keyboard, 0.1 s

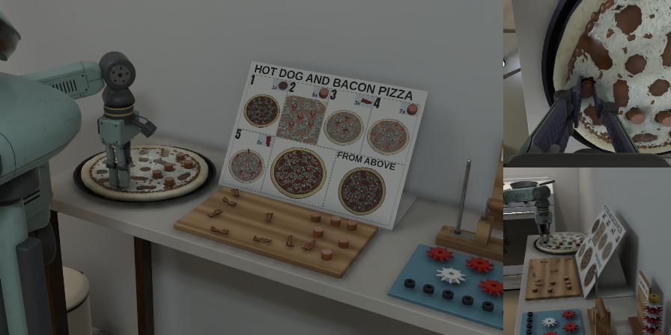R -270 669 1427, 0 100 0, 37 0 93, 16. Camera 711, 1 41 91, 100 -3 0

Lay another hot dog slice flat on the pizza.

> f1 z11
